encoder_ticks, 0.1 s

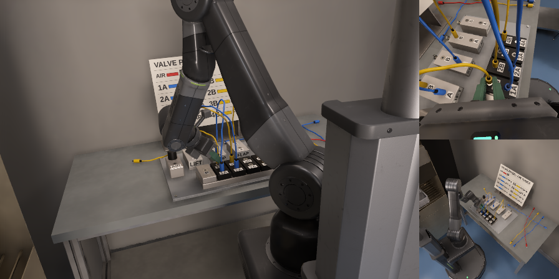R joints -45 39 111 -51 54 144, 456 135 78, 33 -56 -76, -86 -51 0, 14. Torso joints 465. Base. Camera -451 244 523, 92 -9 -38, -13 -99 -7
1541,2495,3314,1465,2667,3684,14,465,0,0,2048

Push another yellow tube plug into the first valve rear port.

1542,2507,3318,1452,2657,3701,0,465,0,0,2048
